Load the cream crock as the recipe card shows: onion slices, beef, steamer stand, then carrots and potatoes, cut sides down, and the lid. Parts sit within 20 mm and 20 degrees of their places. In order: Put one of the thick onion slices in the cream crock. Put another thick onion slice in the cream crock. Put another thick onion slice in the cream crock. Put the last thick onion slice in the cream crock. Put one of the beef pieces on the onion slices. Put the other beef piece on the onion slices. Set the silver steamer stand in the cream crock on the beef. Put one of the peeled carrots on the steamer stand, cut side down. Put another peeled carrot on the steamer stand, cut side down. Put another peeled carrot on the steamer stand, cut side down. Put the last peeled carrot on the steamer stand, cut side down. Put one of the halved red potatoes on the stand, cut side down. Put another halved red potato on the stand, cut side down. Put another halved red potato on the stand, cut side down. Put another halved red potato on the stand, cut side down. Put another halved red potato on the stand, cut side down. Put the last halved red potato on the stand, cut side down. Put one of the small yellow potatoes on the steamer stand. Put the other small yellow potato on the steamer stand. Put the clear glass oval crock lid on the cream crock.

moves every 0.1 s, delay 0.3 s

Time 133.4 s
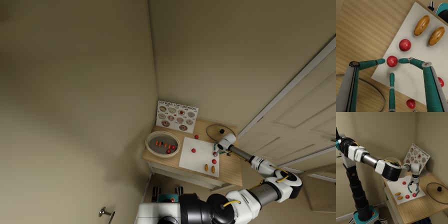C552 R614783347499600502404499527048t500469700i526515699m474516699e637667271

R500515498t500495500
R500517498
R499516498
R498513498
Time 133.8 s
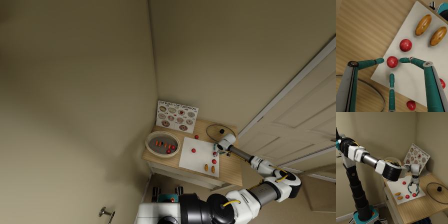C552 R614786347499600502404499526058t500464700i531518699m470518699e636668272

hold
hold
R499500499
R499499499
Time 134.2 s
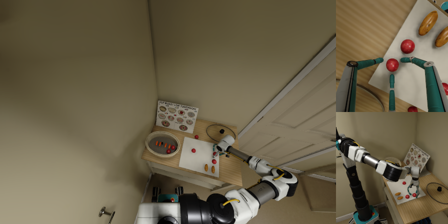C552 R614791347499600501404499526059t500464700i531518699m469518699e636670273

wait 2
Rt500506500i495497500m504497500
Rt500511500i491494500m509494500
Rt500512500i490494500m510494500
Rt500510500i490495500m510495500
Rt500503499i496498499m503498499
